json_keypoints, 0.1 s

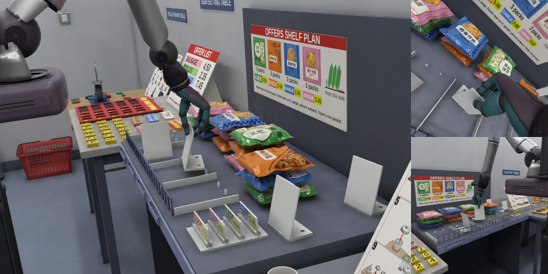R 477 48 122, -25 0 -97, 97 1 -25, 0, tips 16 38 124, 22 54 125, 4 52 125, -12 49 121, -27 50 109. Base. Camera 124 -1280 527, 27 92 -30, 95 -31 -8
{"arm": {"points": [506.5, 47.8, 238.3, 466.9, 47.8, 124.5, 486.3, 48.0, 119.5], "thumb": [16.2, 37.9, 123.8], "index": [21.5, 53.9, 125.0], "middle": [4.2, 51.7, 124.9], "ring": [-12.0, 49.5, 121.3], "little": [-27.1, 50.4, 109.1]}, "base": [0.0, 0.0, 0.000]}

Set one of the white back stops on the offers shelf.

{"arm": {"points": [505.6, 48.8, 235.1, 466.0, 49.1, 121.4, 485.5, 49.3, 116.4], "thumb": [16.9, 52.6, 118.1], "index": [20.5, 44.4, 121.2], "middle": [4.8, 47.2, 122.8], "ring": [-11.7, 47.9, 120.6], "little": [-27.1, 51.1, 109.2]}, "base": [-0.1, 0.0, 0.000]}
